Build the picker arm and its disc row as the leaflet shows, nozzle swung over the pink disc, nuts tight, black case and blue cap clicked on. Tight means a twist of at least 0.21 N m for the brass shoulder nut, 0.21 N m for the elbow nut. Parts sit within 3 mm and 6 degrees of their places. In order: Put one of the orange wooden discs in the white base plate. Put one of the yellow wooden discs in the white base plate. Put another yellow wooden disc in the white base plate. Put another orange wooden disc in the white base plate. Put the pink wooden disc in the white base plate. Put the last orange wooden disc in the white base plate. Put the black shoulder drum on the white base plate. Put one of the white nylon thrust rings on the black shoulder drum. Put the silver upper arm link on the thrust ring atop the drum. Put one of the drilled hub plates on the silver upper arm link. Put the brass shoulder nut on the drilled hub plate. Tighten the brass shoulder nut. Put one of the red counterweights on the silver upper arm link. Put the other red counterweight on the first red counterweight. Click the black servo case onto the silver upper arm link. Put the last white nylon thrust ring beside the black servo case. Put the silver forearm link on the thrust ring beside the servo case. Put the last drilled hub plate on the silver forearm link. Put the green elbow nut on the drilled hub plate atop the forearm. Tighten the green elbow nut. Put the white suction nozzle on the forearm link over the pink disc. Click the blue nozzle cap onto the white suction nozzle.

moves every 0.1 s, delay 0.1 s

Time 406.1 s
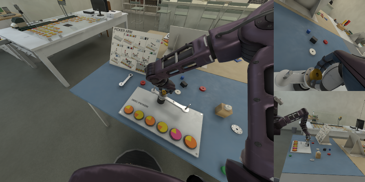C550 R537599331500600501597500525021t512522604i520556605m505555605r492535547l482535542e556512295

R499498501t500499500i500502500m500501500
R499499500500503500500t501497500i500504500m500503500
R499500499500497500500t502496500i500506500m500505500
R498501499499477500500t502495500m500507500r500500503l500499503e502491494
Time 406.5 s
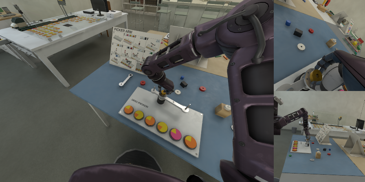C550 R537599332500600501600500493026t511519605i520558605m505557605r492535547l482535542e550512296

R499500499499456500500m500504500r500499503
R499499498499444499500t501498500r500498506l500499504e535495489
R499499498500442500500l501498503e549503488
R499500499500442501500r500500504l501498503e555508485
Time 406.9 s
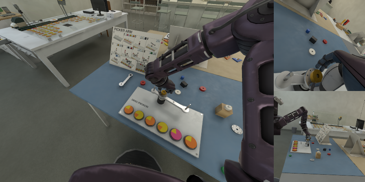C550 R537599331500600499590500543035t513515605i520563605m505563605r492534551l481534545e556509293

R499500499500441501500r500500502l501499502e565520480
R498500499500442501500e574536476
R499500499501442501500r500500501l500500501e572546470
R501500500501441500500l500500501e559540467
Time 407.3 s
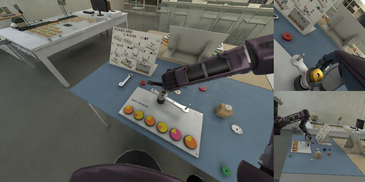C550 R537599331500600499539501592035t513515605i520563605m505563605r492534554l482533548e581517286

R501500500500443500500l500500501
R500499500500453500500l500500501
R499499501501464501500
R499499501500470501500
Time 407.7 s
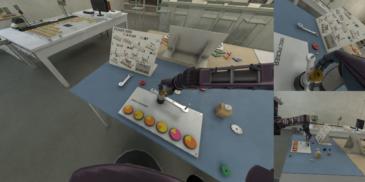C550 R536599331501600499454501589035t513515605i520563605m505563605r492534555l482533550e596525276

R500499502500470501500e506510498
R500499502501467500500e515535498
R500501500500465500500e516550500
R500500499500462500500e507548506
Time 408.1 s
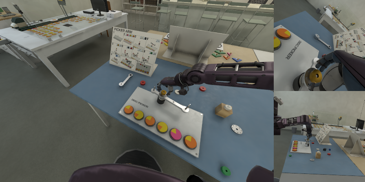C550 R537599332501600500421501561035t513515605i520563605m505563605r492534555l482533550e599529276

R499500499500455500500
R498500499500447500500t500505500i500495500m500496500
R498500499500442500500e473515531
R498500499500443501500t500505500i500495500m500495500e467499532
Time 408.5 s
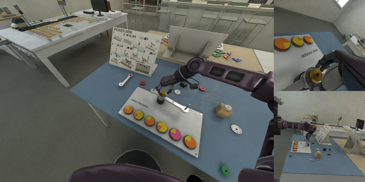C550 R537599331501600500400501503034t513516605i520562605m505562605r492534555l482533550e598545281

R498499500500461500500t500504500i500495500m500495500
Rt500502500i500496500m500495500
Rt499503499i499499500m501500500
R500500499500500499500t500511498i499496499m500498499r500500499l500500499
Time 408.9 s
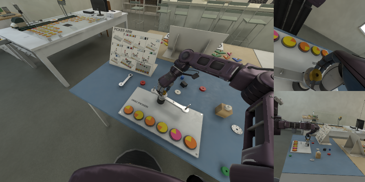C550 R537599331499600500413499451025t513519605i521557606m505556605r492534555l482533550e588545289

Rt501517496i499493498m500495498r500500497l501500498
Rt501515496m500494498
R499499499501510499500t501516496i499491498m500492498l501500498
R499500499501532499500r500500498l500500498e521491480
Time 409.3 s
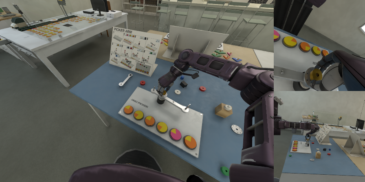C550 R537599331500600499413499451022t513521605i520556605m505556605r492534553l483533548e588545290

R499500499501550500500t501513497i499493498m499494498r500500498l500500498
R500500499500558500500t502514496i498493498r500500498l500500498
R499500500500555500500t503516495i498492497m500493497r500500498l500500498e519477474
R499499500501547501500t503518495i498491498m500491497r500500498
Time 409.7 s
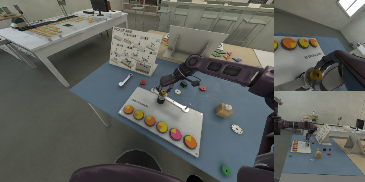C550 R537599331501600500400501507022t512521604i520556605m505556605r492534551l483533546e597541281

R499499500501539501500r500501498l500501498e499465489
R499500500500536500500
R499500499499533500500i499490497e490471499
R498500499499532500500r499501499l500501499e501496498
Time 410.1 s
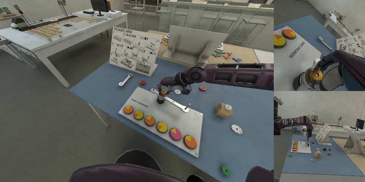C550 R537599332501600500422500562022t514521604i520556606m505556605r492534548l482533544e598527276

R499500499500531500500e508517499
R500500500501536500500e506523503
R500500500500546500500
R499500500500555500500e482506523
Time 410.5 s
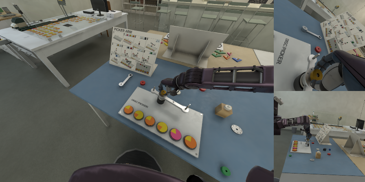C550 R536599331500600499451501587021t513522604i521555605m505556605r491535548l482534543e599529276

R499500500500559499500e467493532
R499500500500559499500e453477534
R499500499500559499500e440464532
R499500499500560499500e431460526
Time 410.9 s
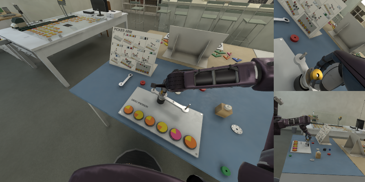C550 R536599331499600499533501594021t513522604i521555605m505556605r491535548l482534543e587527287

R500500499499560499500e428464519
R500500499499561499500e433475514
R500499499500560499500e443488511
R499499499500551499500t501511498i499495499m500495498e460498508
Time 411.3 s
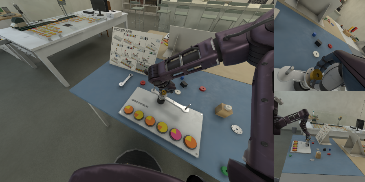C550 R537599331499600500592501538021t514522604i521555605m505556605r491535548l482534543e560513294

R499499499500529499500t500502500i500499500m500499500
R499499499t500498500i500502500m500502500
R499499499500501500500t501496500i500504500m500503500
R499500499500491500500t501494500i500507500m500506500r500500501l500500501
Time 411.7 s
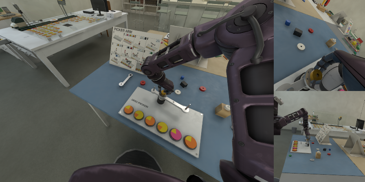C550 R537599331500600500600500492024t513520605i521556605m505557606r491535548l482534543e550513296

R499500499500470500500t500495500r500500503l501498502
R499500499500451500500t499498500i499504500r500499503l500499504
R499499498499442500500r500499506e538494487
R499499498500441500500l500500502e550503486
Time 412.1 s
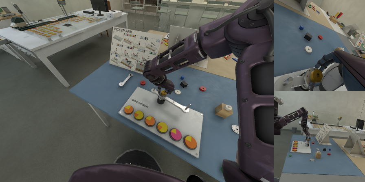C550 R537599331500600500596500528035t513515605i521563605m505563606r491535550l482533545e553510294

R499500500500441501500r500500504l500500501e561514484
R499500500500441501500l500500501e570527479
R499500499500441501500r500500501l500500501e575541473
R500500499501442501500l500500501e567543468
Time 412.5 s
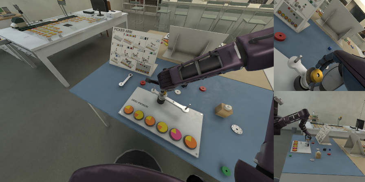C550 R536599331500600499543501590035t513515605i520563605m505563606r492534555l482533547e577515288

R501500499501442500500l501500501e550532468
R500499500501445500500l501500501
R499499500500455501500l500500501
R499499501500464501500l500500501
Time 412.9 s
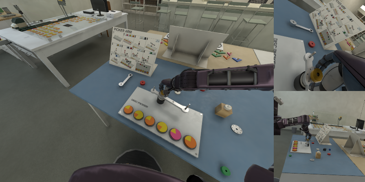C550 R536599331501600499465501594035t513515605i520563605m505563606r492534555l482533549e596526277

R500499502500469501500e503501497
R500499502501469500500e510522498
R500500501501466500500e515542499
R500500499500464500500e511547502
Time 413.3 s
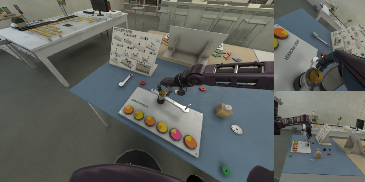C550 R537599331501600500425501567035t513515605i520563605m505563606r492534555l482533549e598528276

R499500499499460500500e502544509
R498500499500452500500
R498500500500444501500t500506500i500495500m500494500
R498500500500441501500
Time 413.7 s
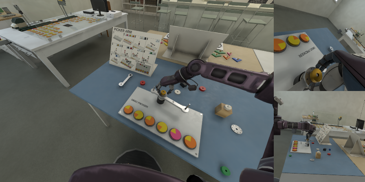C550 R537599331501600500401501515035t513515605i520563605m505563606r492534555l482533549e599545279

R498499499500450500500t500506500i500494500m500494500
R498499499500471500500t500506500i500494500m500495500
R499499499500489499500t500506498i500497499m500497498
R500500499t500513496i499495498m500495497r500500498l500500498
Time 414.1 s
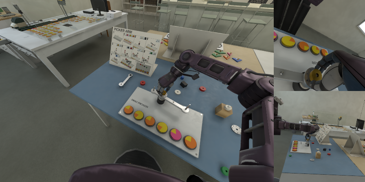C550 R537599331499600499412499452024t513520605i520558606m505557606r492534555l482533549e589550289

Rt501519494i499493498m500493497
R499499499501502499500t501516495r500500497l501500498
R499499499501519499500t501511497i499495499m500494498l501501498
R499500499500541499500r500500498
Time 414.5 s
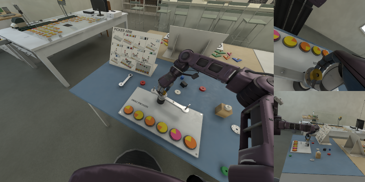C550 R537599331500600500413500451022t513522604i520557605m505557605r492534553l482533548e589549289

R500499499500555500500t501512497i499494498r500500498l500500498e529479469
R500499499501559500500t503514496i499493498m500494498r500500498l500500498
R499499499501553500500t504516496i499492498m500493498r500500498
R498499499501545501500i499491498r500500498l500500498e509473483
